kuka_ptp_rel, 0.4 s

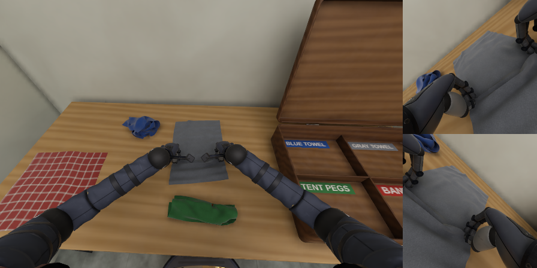R joints 26 24 -51 97 9 -67 46, 530 -84 14, 2 2 -100, 99 13 2, 0, tips 16 41 122, 23 54 124, 6 53 124, -10 41 58, -22 41 52. L joints 26 30 -54 101 9 -67 54, 522 115 14, 3 -3 -100, -100 5 -3, 0, tips 16 -42 122, 23 -55 125, 6 -55 124, -10 -42 56, -22 -42 51. Torso joints 764. Base. Head 0 50. Camera 126 0 671, 64 0 -77, 0 -100 0

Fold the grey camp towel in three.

R: PTP_REL {A1 0.74, A2 0.05, A3 0.39, A4 0.98, A5 0.77, A6 -1.43, A7 -0.41}
R: SET_ring({ring_x 0.1, ring_y 2.1, ring_z -1.0})
R: SET_little({little_x -0.3, little_y 0.9, little_z -0.7})
L: PTP_REL {A1 0.78, A2 0.11, A3 0.47, A4 1.04, A5 0.94, A6 -1.43, A7 -0.52}
L: GRIP(0.4)
L: SET_thumb({thumb_x 0.0, thumb_y -1.0, thumb_z -0.3})
L: SET_index({index_x -0.5, index_y 1.5, index_z 0.1})
